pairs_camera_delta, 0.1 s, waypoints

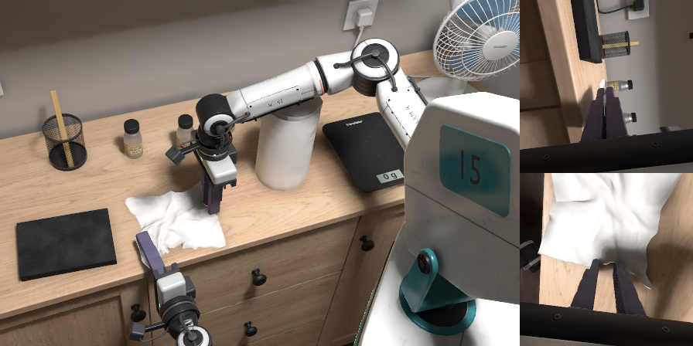R -103 62 1390, -9 65 76, -42 -71 56, 23. L -230 133 1307, -45 -67 59, 6 -68 -73, 2. Camera 1962, 9 -65 -76

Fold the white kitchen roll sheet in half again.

R: position x=-1 y=+4 z=+5 rotation rx=+0.0 ry=-0.1 rz=+0.1 | L: position x=+3 y=-6 z=-5 rotation rx=-3.6 ry=-5.3 rz=+5.3 grip=-2
